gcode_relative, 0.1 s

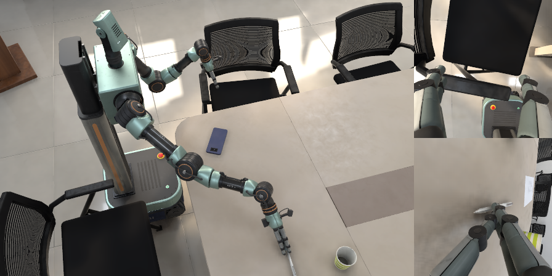R 550 -818 10, 15 -72 -67, -3 -68 73, 0, tips 0 23 143, 12 24 158, -12 23 157. L 541 237 -29, 26 0 -97, 0 -100 0, 126, tips 0 75 145, 12 -74 147, -12 -74 147. Camera 170 -1320 1477, 12 60 -79, 97 -25 -4

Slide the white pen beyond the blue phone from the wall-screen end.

T1 G91 G1 X0.2 Y0.5 Z0.5
